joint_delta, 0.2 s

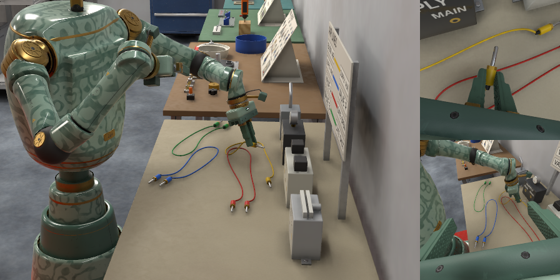R joints 59 36 -18 106 -100 111 -80, 429 -128 390, -14 91 -40, 97 21 13, 110. L joints 52 46 -55 105 77 -98 72, 528 244 78, 36 -4 -93, -11 -99 0, 14. Torso joints 341. Base. Camera 1245 -1532 851, -41 83 -37, 90 44 0

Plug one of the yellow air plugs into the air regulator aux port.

R501500499500500500500500 L471555508535485467687486 B500500500
